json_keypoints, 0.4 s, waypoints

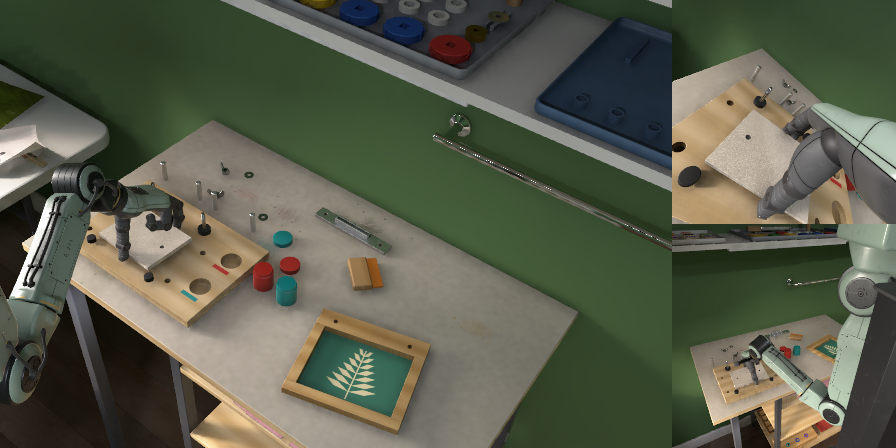R 459 248 43, 3 -5 -100, 98 19 2, 112, tips 20 -10 148, 30 122 150, 8 121 150, -13 51 68. Base. Camera 19 -813 1148, 48 54 -69, 77 -63 5
{"arm": {"points": [455.7, 254.7, 162.4, 394.4, 235.3, 41.5, 523.7, 260.9, 43.7], "thumb": [19.5, -9.7, 148.4], "index": [30.4, 121.9, 150.3], "middle": [8.4, 120.6, 150.1], "ring": [-13.4, 51.2, 67.6]}, "base": [0.0, 0.0, 0.000]}

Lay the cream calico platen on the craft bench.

{"arm": {"points": [455.6, 253.5, 175.1, 401.3, 236.0, 54.4, 516.3, 259.3, 56.3], "thumb": [19.4, 14.1, 152.0], "index": [29.7, 110.2, 153.2], "middle": [8.2, 109.8, 149.9], "ring": [-13.3, 50.4, 68.1]}, "base": [0.2, 0.0, 0.000]}
